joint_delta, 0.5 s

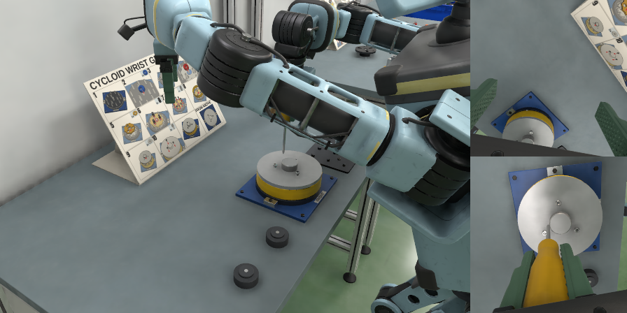R joints 117 11 -80 100 -83 100 -7, 410 17 216, 1 0 -100, -99 -12 -1, 27. L joints 133 19 -100 54 -72 100 71, 618 188 302, 0 0 -100, 60 -80 0, 110. Torso joints 447. Base. Camera 12 855 688, 46 -70 -54, -84 -54 0

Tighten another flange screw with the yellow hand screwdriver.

R490464499449483500293474 L499500500500500500500500 B500500500
